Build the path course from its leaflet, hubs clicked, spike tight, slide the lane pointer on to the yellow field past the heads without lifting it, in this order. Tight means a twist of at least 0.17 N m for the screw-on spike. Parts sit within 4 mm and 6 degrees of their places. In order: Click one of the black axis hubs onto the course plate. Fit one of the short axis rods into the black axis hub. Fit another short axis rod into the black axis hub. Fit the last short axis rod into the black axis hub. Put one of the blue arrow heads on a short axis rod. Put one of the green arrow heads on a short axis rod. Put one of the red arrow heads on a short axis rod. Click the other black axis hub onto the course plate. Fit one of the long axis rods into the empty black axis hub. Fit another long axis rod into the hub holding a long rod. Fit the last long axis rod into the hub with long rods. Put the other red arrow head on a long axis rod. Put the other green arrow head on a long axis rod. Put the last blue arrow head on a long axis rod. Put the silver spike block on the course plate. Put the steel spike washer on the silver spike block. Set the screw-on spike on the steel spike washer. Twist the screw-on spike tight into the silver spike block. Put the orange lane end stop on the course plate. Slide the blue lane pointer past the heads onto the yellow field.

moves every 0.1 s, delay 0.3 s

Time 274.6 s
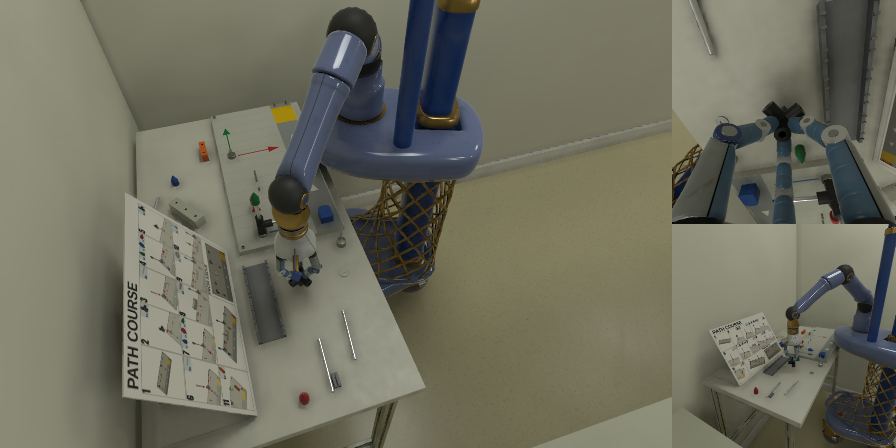C550 R479696385500600500409500541013t500484646i511507646m487508645e510590447

R491474558501471499500t500516492i482487488m517490490
R487479559501468500500t500516491i481487487m517490489
R483483560501466500500
R480487560502463500500
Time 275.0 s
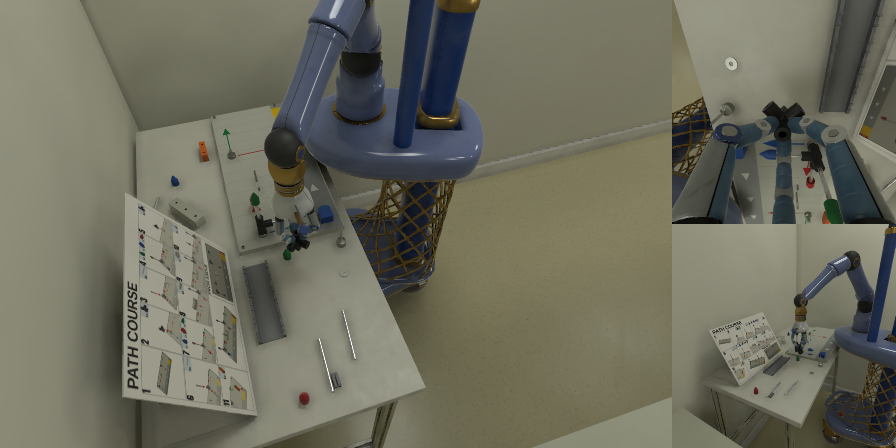C550 R477684405500600499401500510013t500485646i511507646m487507646e509573464

R477491560501461499500
R475495559501460499500
R474497558501459500500i482486488
R472499557501458500500
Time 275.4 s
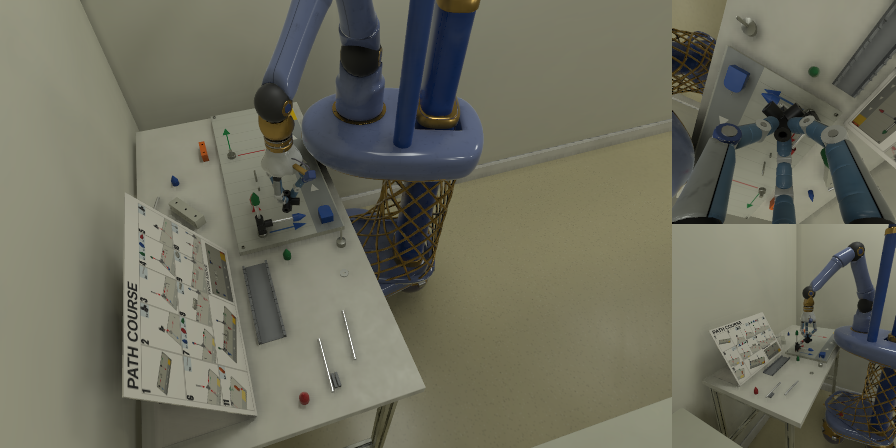C550 R469678430500600499409499459013t500485646i511507646m488508645e505563483

R471501557501457500500
R469502557501458500500
R467503556501459500500
R465504554501460500500
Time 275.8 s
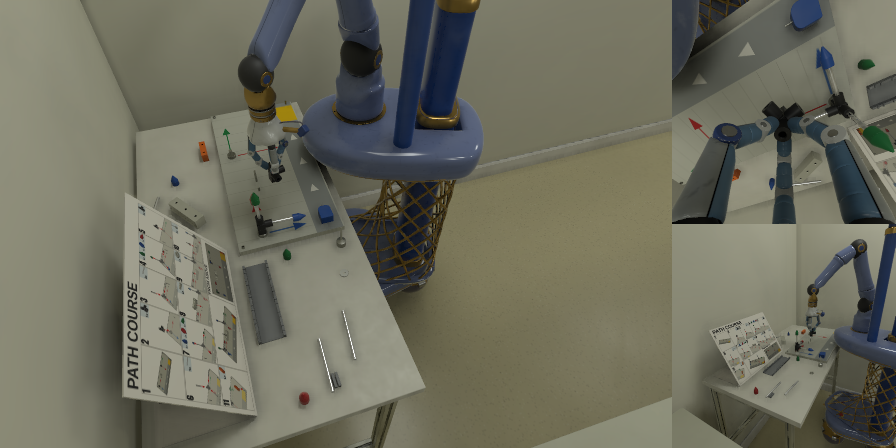C550 R458677454500600499448499415013t500485646i511507647m488508645e503560495

R463505551500462500500
R460507549500464501500
R456510547500467501500i482486487m516489490e471509502
R456513543501471501500
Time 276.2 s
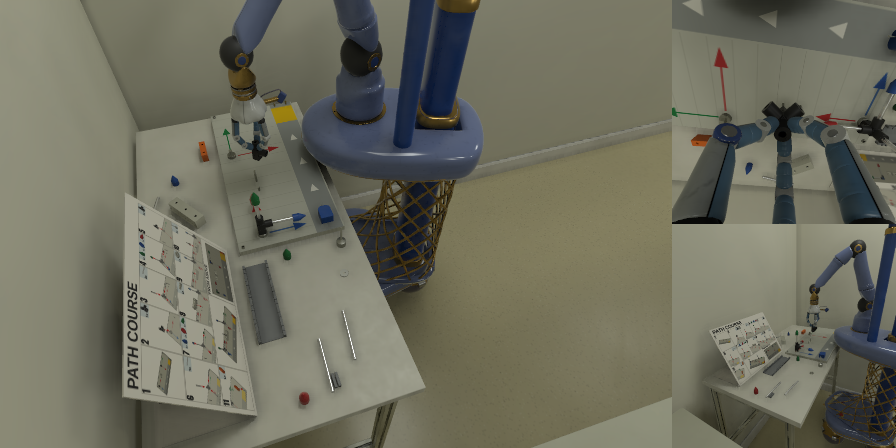C550 R444679477501600499503499400013t500485646i511506647m488508645e497560501

R460517537501476501500
R471518528500483501500
R485516514500491501500
R496511504
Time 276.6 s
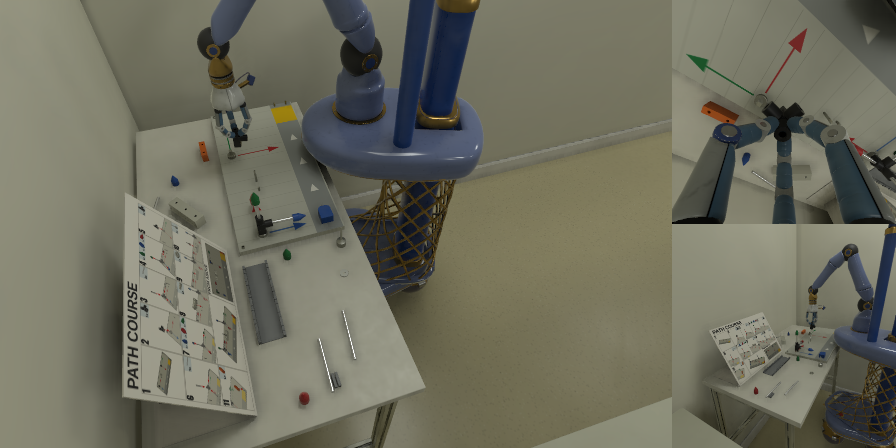C550 R427684495501600499544499410013t500485646i511506647m488507645e484564503

R500505500501499501500
R500502500t500512495i488489492m509492495
hold
Rt500512494
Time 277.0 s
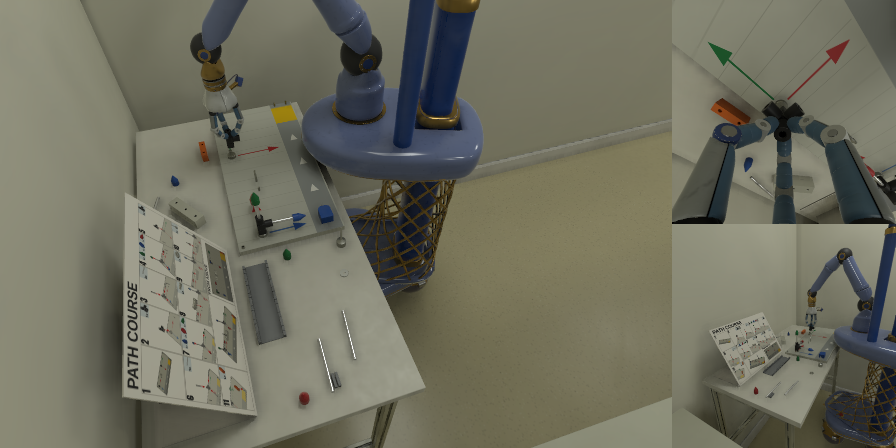C550 R424689498500600499551499414013t500484646i511506647m488507645e479567504

Rt500513493
hold
hold
hold
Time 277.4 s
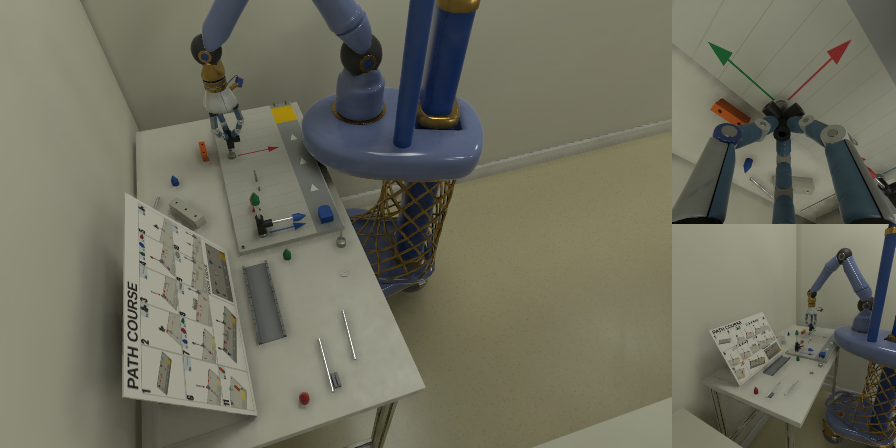C550 R424689499500600500551500414013t500484646i511506647m487507646e479567504

hold
R500501500500498500500
R498501498502495500500
R497502497503494500500
R497503497502495499500
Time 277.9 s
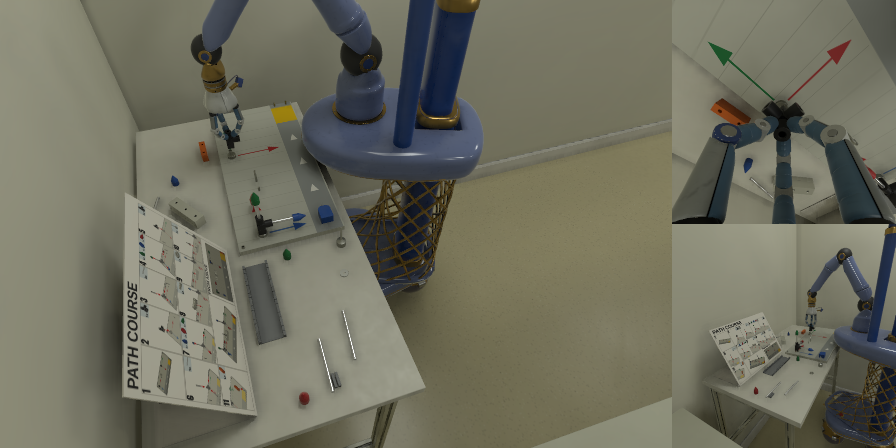C550 R424689498500600500552500415013t500484646i511506647m487507646e479567504

R498504499501497500500
R499504500
R500505500500499500500
R500505500
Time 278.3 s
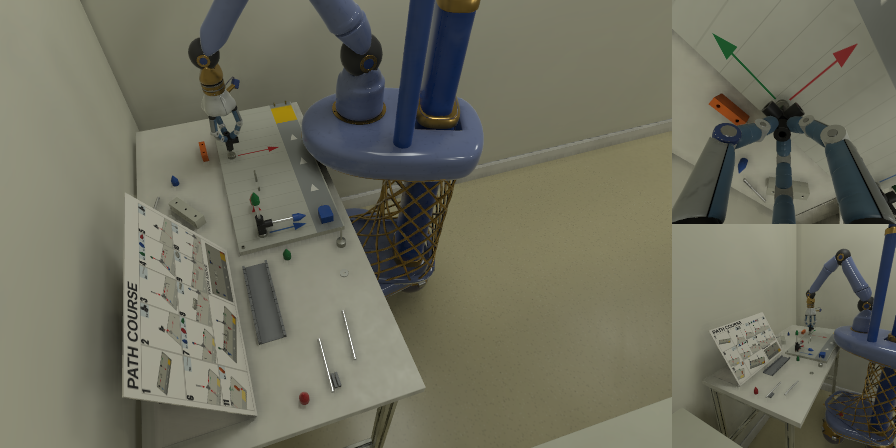C550 R422691498501600503558502418013t500484646i511506647m487507646e477568502

R500505500
R500505500
R500505500
R500504500
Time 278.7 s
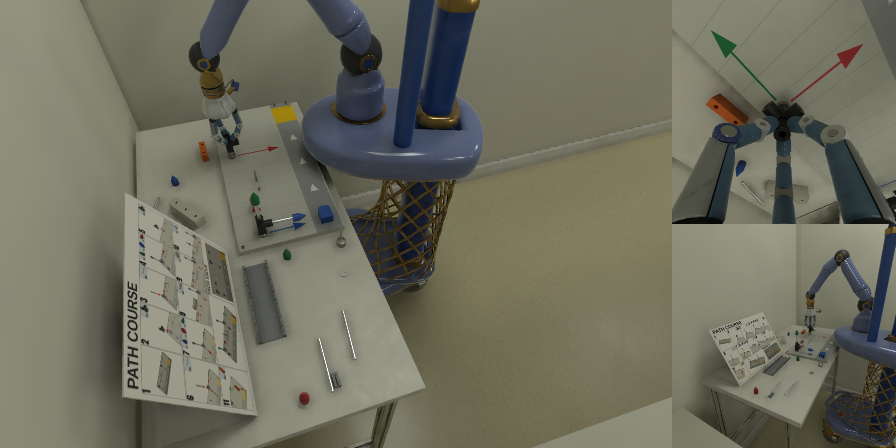C550 R422693498501600503559502419013t500484646i511506647m487507646e476569502

R500503500
R500502500t500514493i489488492
hold
hold
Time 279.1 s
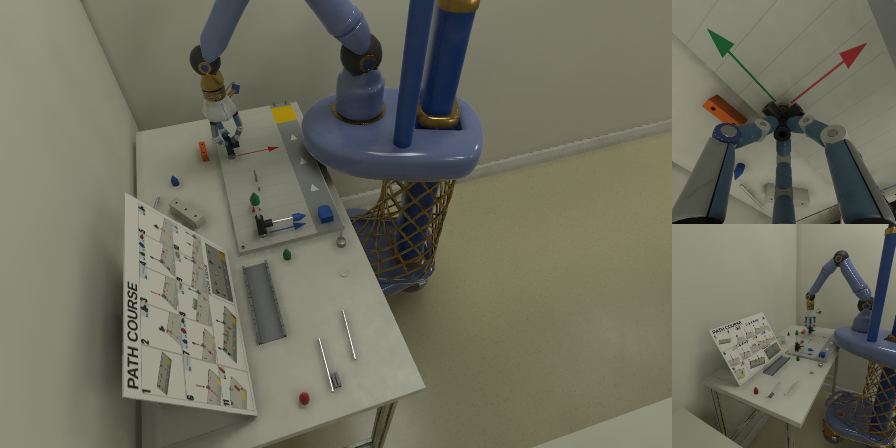C550 R422695498501600503559502419013t500484646i511506647m487507646e474570502

hold
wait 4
R500500500501501500500
R500501500
R500502500
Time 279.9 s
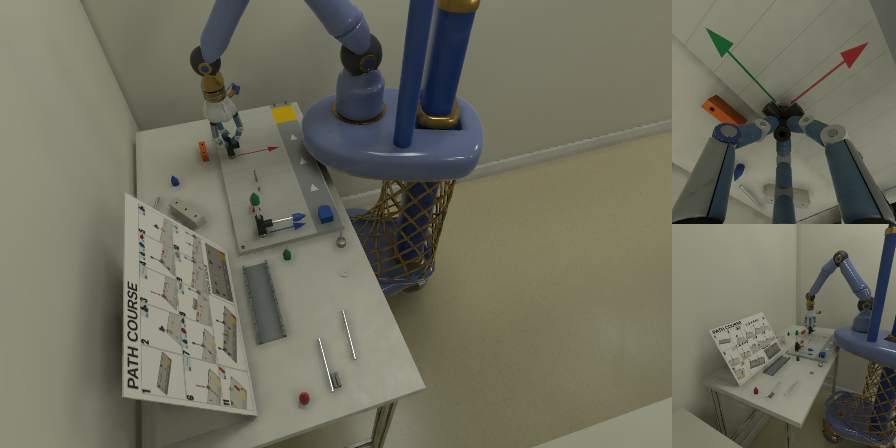C550 R422695497501600503559502419013t500484646i512506647m487507646e474570502

R500502500
R500502500
R500503500
R500503501t500515493i488488492m510492494
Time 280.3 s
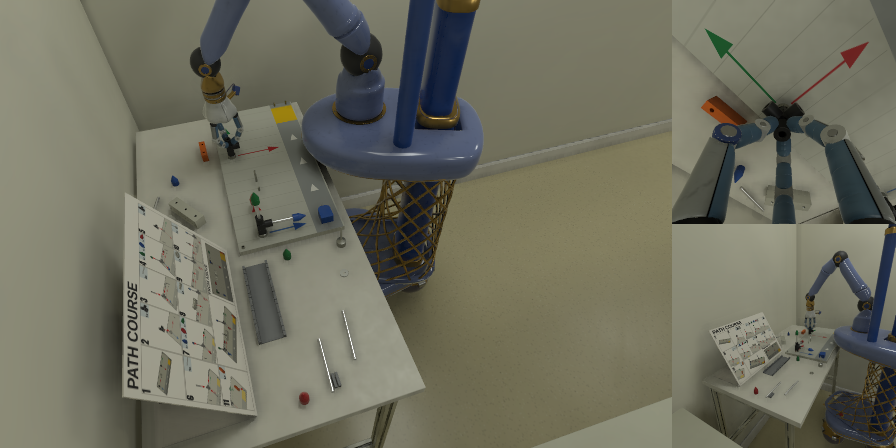C550 R422696497501600504558503418013t500484646i512506647m487507646e474571501

R500501501t500516492i486487490m512490493
R500500501t500517491i484486488m514489491
Rt500518490i483485487m515488490
hold
Rt500517491i484485488
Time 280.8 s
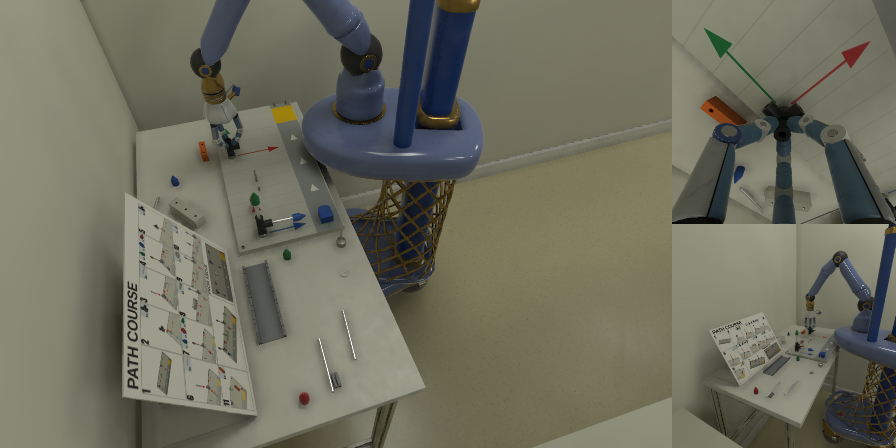C550 R422696497501600504558503418013t500484646i511506646m487507646e473571501

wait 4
Rt500514493i486489491m512490493
Rt500496502i504498501m495500502
Rt500468507i529514507m472515507
Rt500448504i552530503m448530503
R500500500t500447499i546529501m451530499
Rm466521494
Rt500482496i521513494
Rt500491497
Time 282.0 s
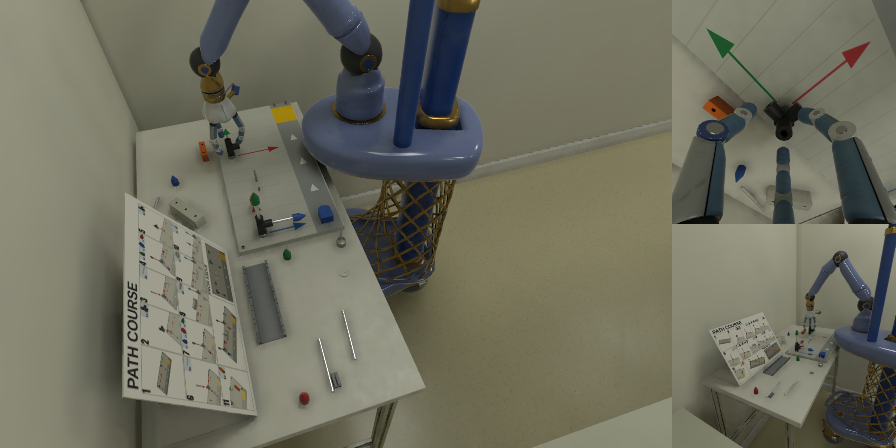C550 R422696498501600504558503418108t500437652i550528653m444532652e473571501

Rt500494498
hold
R500497500t500506499i496498499m505497499
R500493500t500513500i490495500m510495500
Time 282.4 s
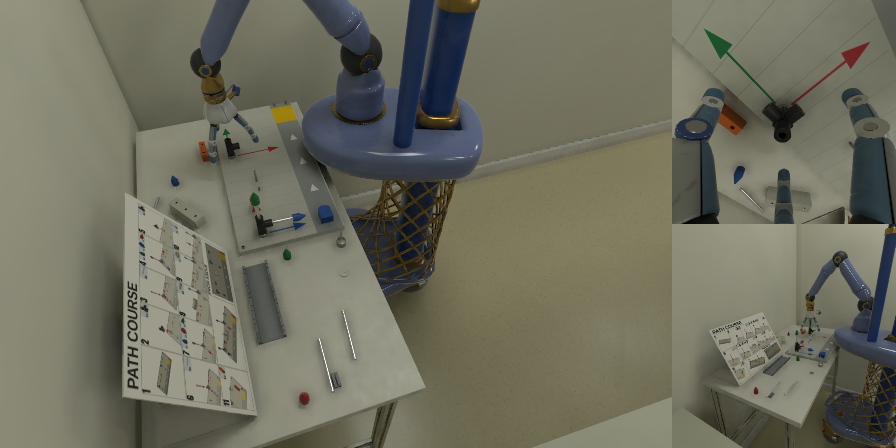C550 R422696498501600504558503418142t500418647i570540648m429541647e473571501

R495490494500498500500i491495499m509495499
R485489484499494499500t500509499i491495499m509495499
R475494471499488499500t500506500i491495500m509495500
R466503461499481499500t500505500i490495500m510494500
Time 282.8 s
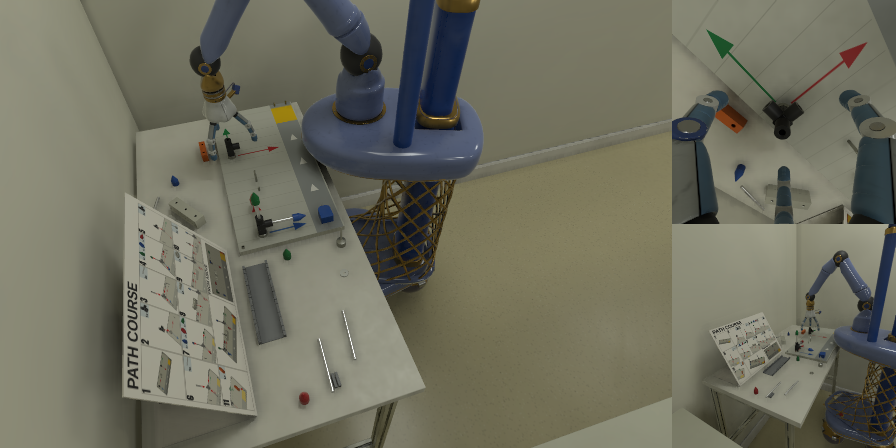C550 R422694497500600504559503419127t500429647i562536647m438536647e475570501

R462509455499476500500t500506500i490494500m511494500
R460511453498473500500t500507500i490495500m510494500e472531482
R460511453498472500500t500508500i490494500m510494500
R459512453498471501500t500508500i490494500m510494499
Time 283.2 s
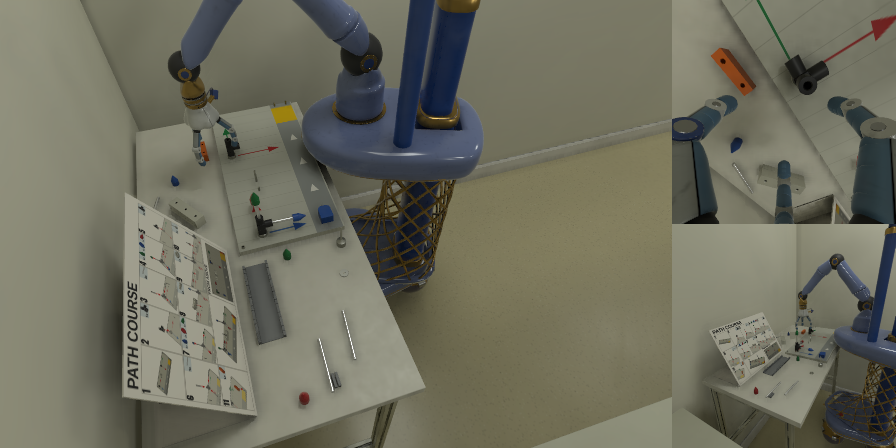C550 R408694482502600503577501436105t500436647i551529647m450529647e466577497

R459513453498472501500t500508500i490494496m510494495
R460513453498474501500t500508500i490494491m510494491
R463515456498478501500t500508500i489494487m511494487
R466519460498482501500t500510497i490494490m510494491
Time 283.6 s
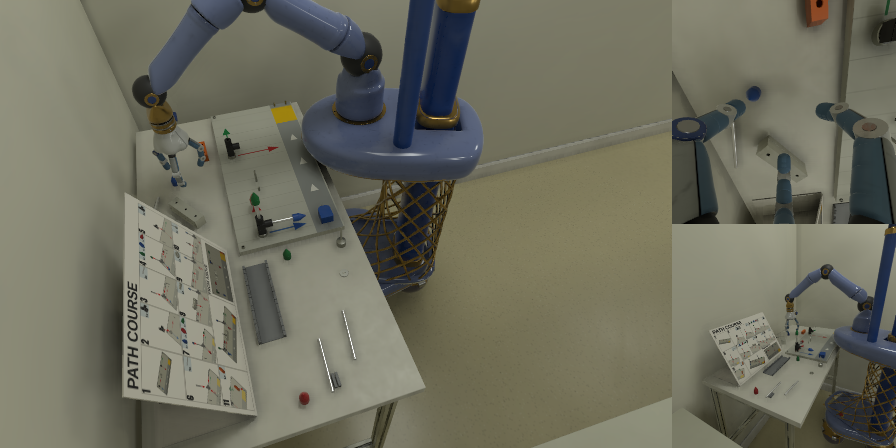C550 R391698463501600502596499472079t500446647i539522646m462522645e454594490

R476520472498488501500t500512492i490495494m510494495
R488518487499494502500t500512489i491495498m509495499
R497512497499498502500t500512489i495497499m505497499
R500506499499499501500t500510494i495497500m505497500
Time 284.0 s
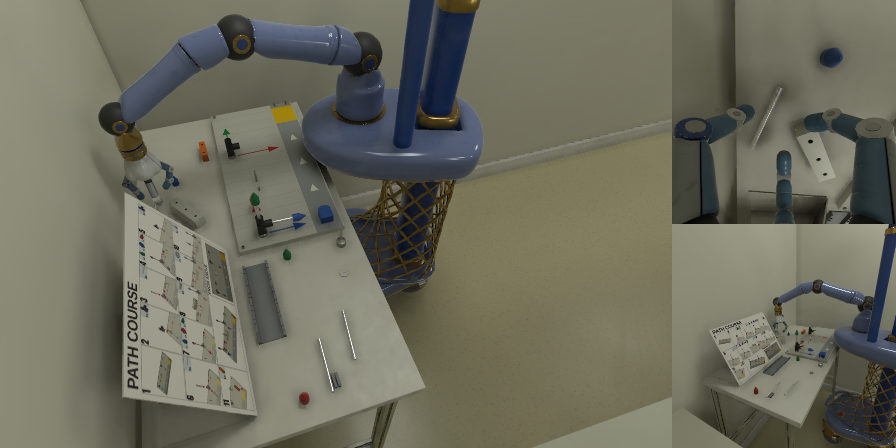C550 R377706447502600500600498497050t500459643i526515633m475514633e445618483

Rt500508497
R500500500t500506499i497498500
Rt500505500
Rt500505500
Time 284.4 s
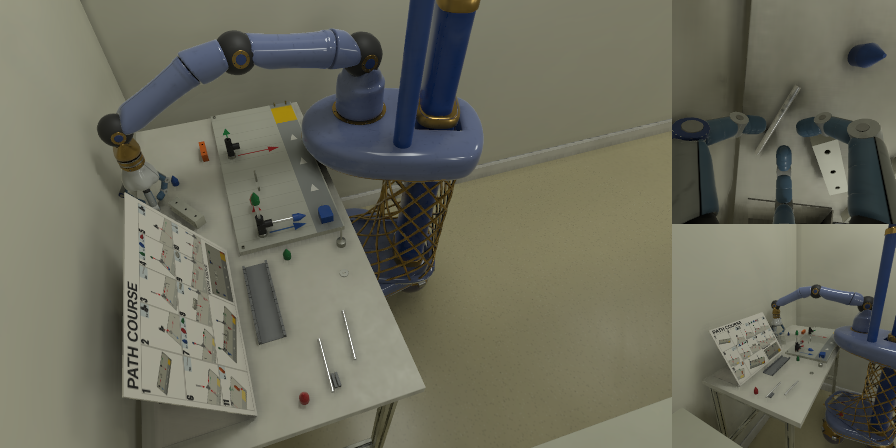C550 R377709446501600500600499500031t500473633i519511633m482510633e445620482

Rt500503499i498499499m502499499
Rt500504498i495497497m506497497
Rt500500499i499500499m501500499
Rt500501501i502501501m498501501
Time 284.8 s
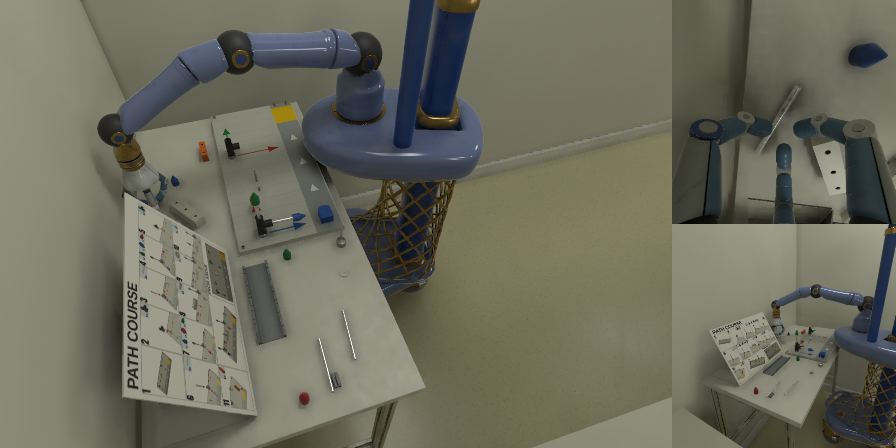C550 R377709446500600500600500500025t500479633i517510633m483510633e445620482

hold
R500501501i502501501m498501501
R499503501
R499505502
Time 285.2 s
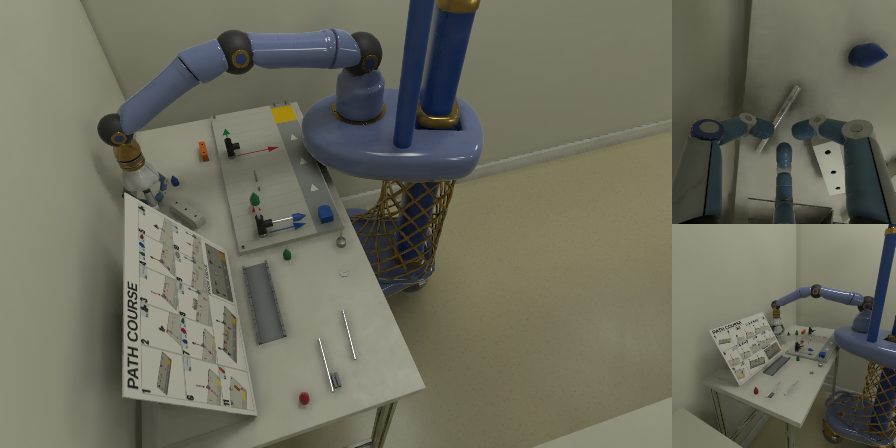C550 R377709446500600500600500500023t500480633i517510632m484510632e445620482

R499505502
R499505502
R499505501
R499506501
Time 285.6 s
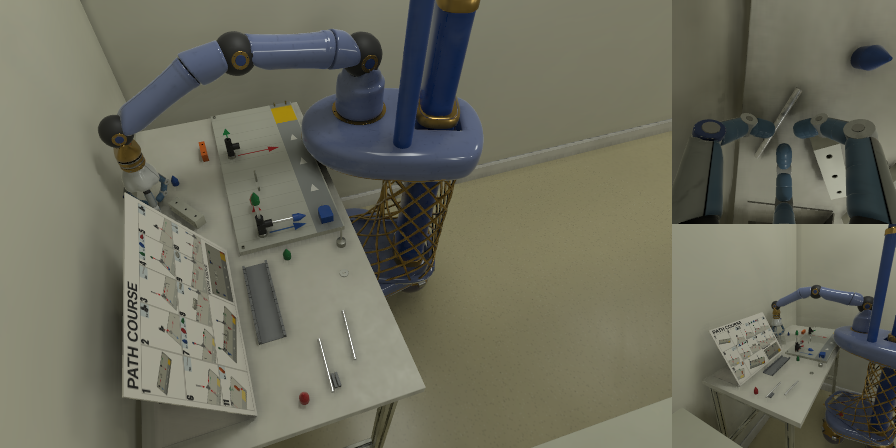C550 R376711447500600500600500500024t500480633i517510632m483510633e444621483

R499505501
R499505501
R500505501
R500506501
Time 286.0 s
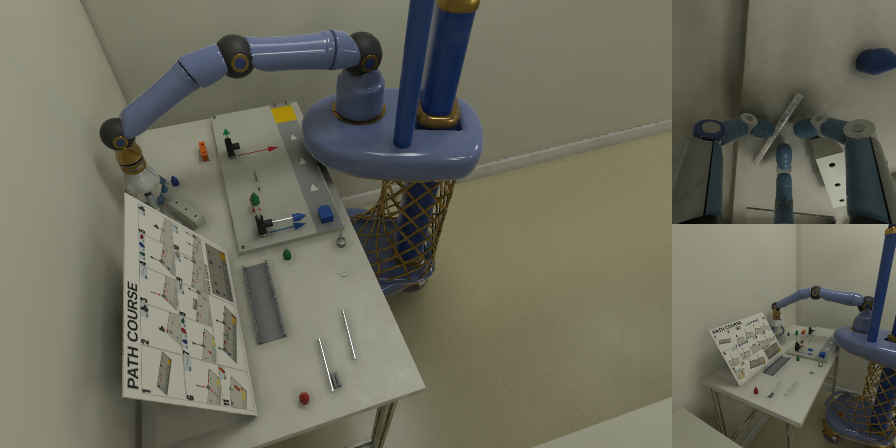C550 R376713447500600500600500500024t500480633i517510632m483510633e444623483

R500506501
R500505500
R500505500
R500500500
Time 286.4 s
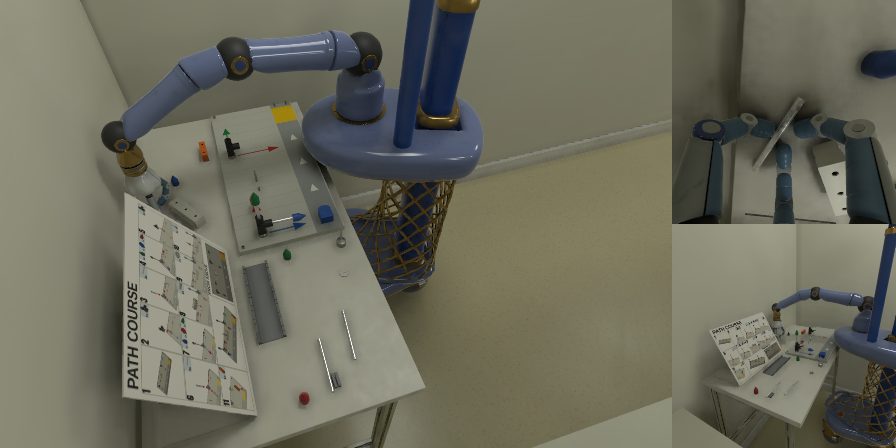C550 R376715448500600500600500500024t500480633i517510632m483510633e444625483

hold
Rt500499500
hold
hold
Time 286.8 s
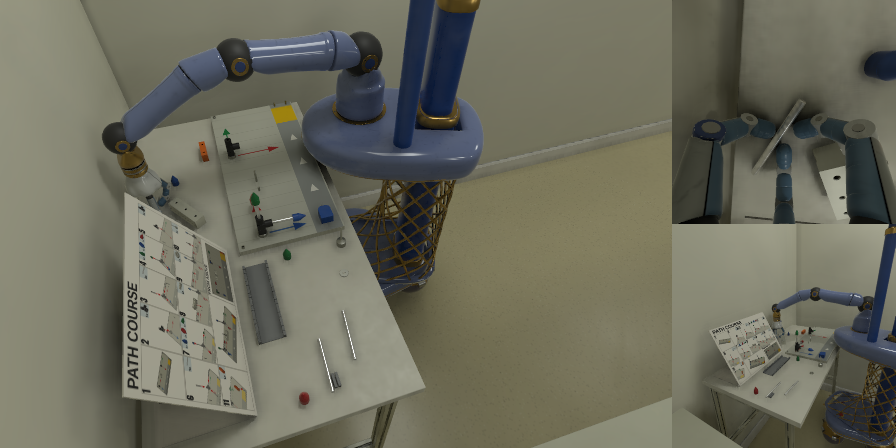C550 R375716448500600500600500500023t500481632i517510632m483510632e443625483

hold
Rt500500501
R500499500t500505500i496498500m504498500
R500499500501500500500
Rt500505500i496498500m504497500
Rt500504500i496498500m504497500
Rt500504500i496498500m504497500
Rt500501500i496497500m504498500
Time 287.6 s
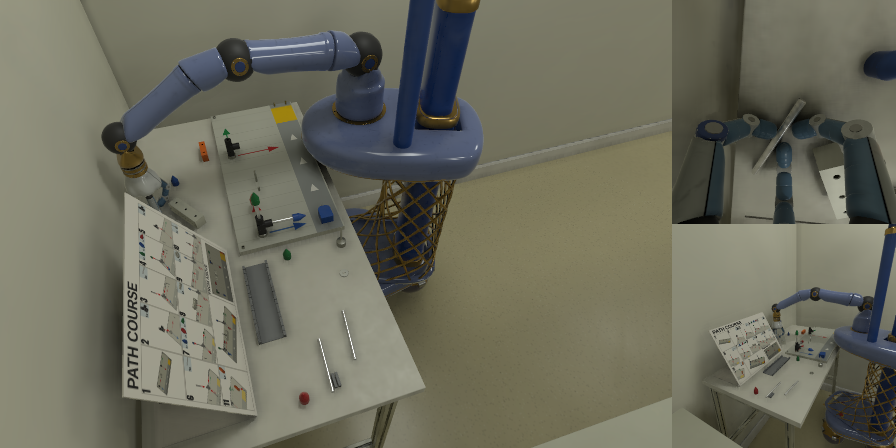C550 R376716448500600500600500500016t500484632i514508632m486508633e444625482

Rt500498500i496497500m505497500
Ri496497500m505497500
Ri496497500m505497500
Ri496497500m505497499
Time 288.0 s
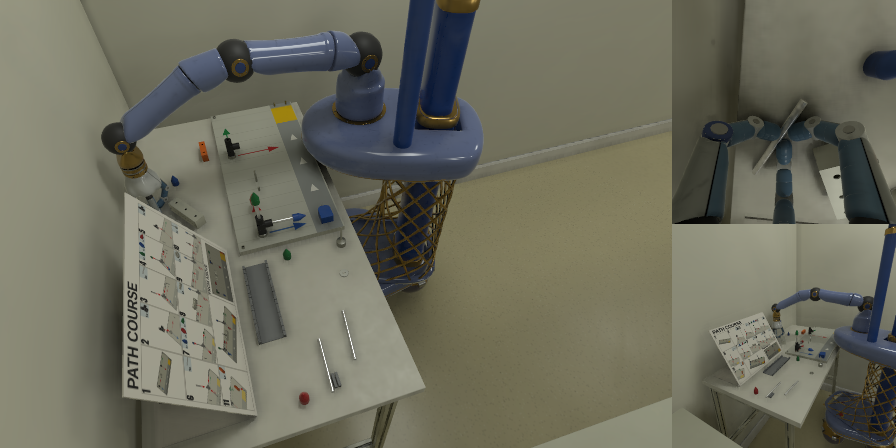C550 R376715448500600500600500500009t500487633i510506633m490506633e444625482

Rt500504498i496497497m505497496
hold
Rt500506497i495498495m505497495
Rt500505498i495498496
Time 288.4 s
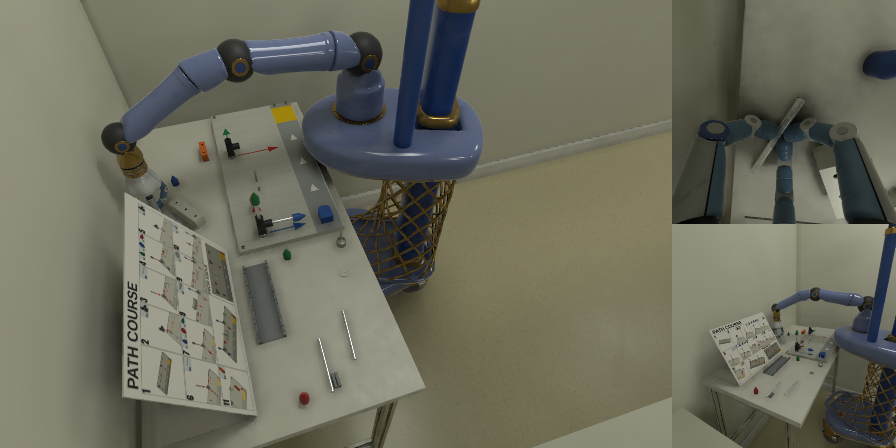C550 R376715448500600500600500500005t500484633i507504634m494504634e444625482

hold
hold
R500495500
R501489500
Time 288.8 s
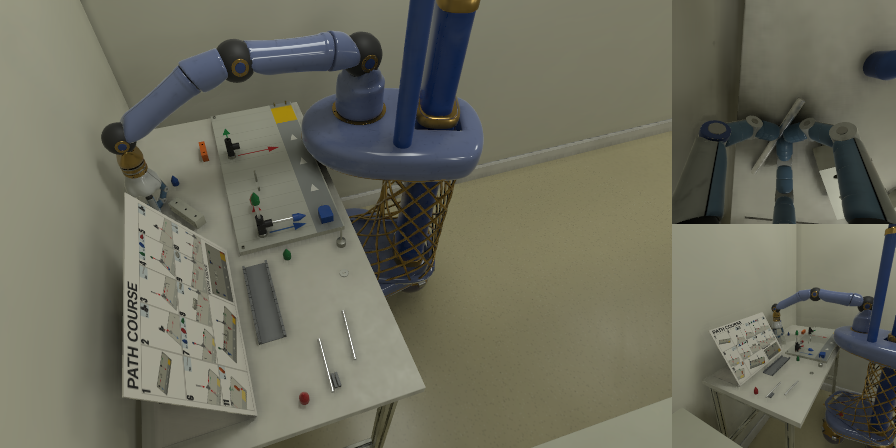C550 R376716448500600500600500500004t500486632i507504632m494504633e444625482

R503474500
R505460500
R508448499
R511443499500500500500
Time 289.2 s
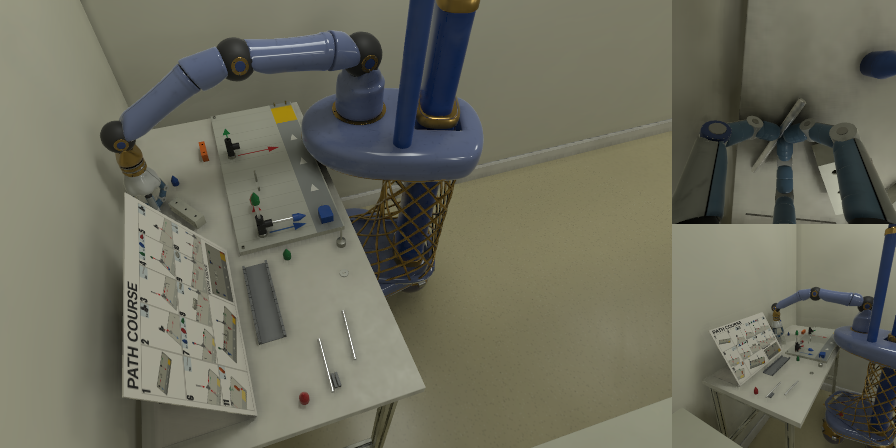C550 R376712448500600500600500500004t500486632i507505632m494504633e444621483

R513440499
R513439499
R513440499
R513441499
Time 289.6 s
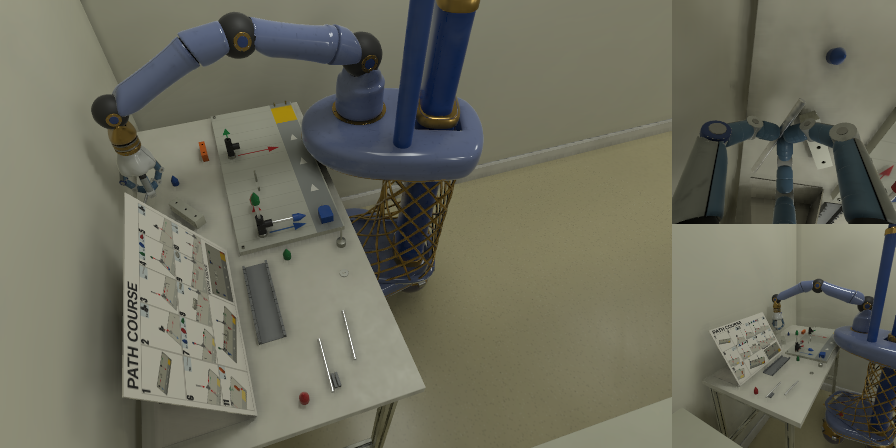C550 R379691447499600500600501500003t500486632i507505632m494504633e450605485

R513443499
R512446498
R509458498
R506471499
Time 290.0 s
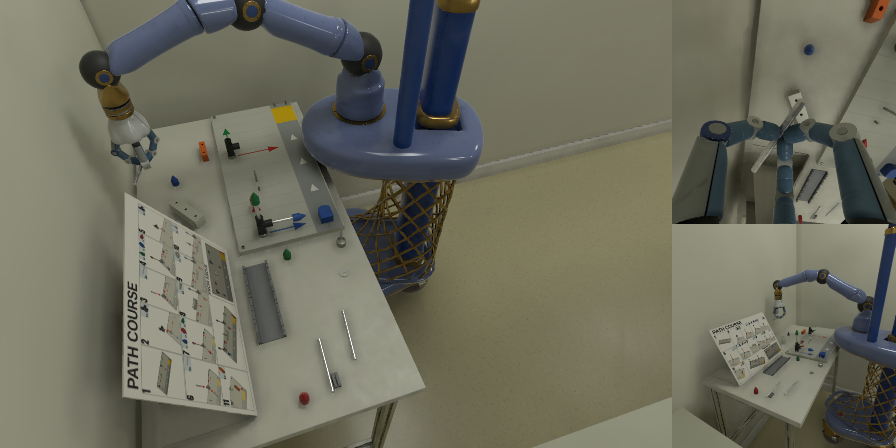C550 R385666447499600500600501500003t500486632i507505632m494504633e456593487

R503486500
hold
hold
hold
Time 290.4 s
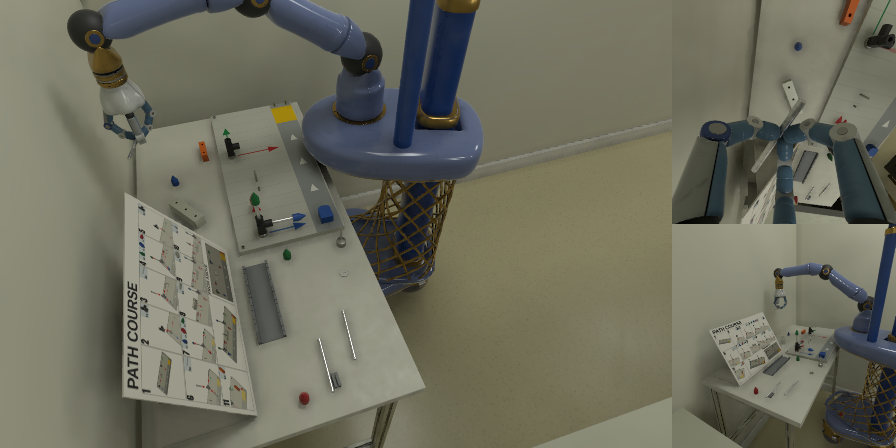C550 R388650446500600500600500500003t500486632i507505632m494504633e459589487

R500499501m505496496
B498503500
B495507500
B490513500
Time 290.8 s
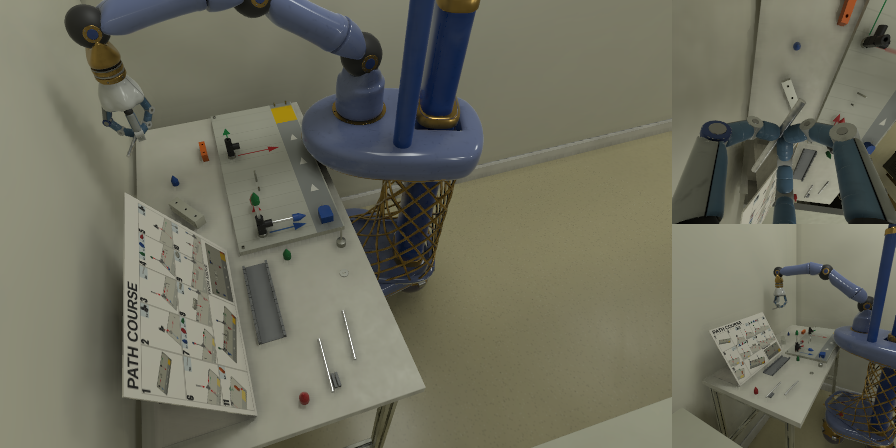C550 R388650446500600500600500500003t500486633i507504632m494504633e459590487

R501500499 B486518501
B483523500
B481527500
B478530500
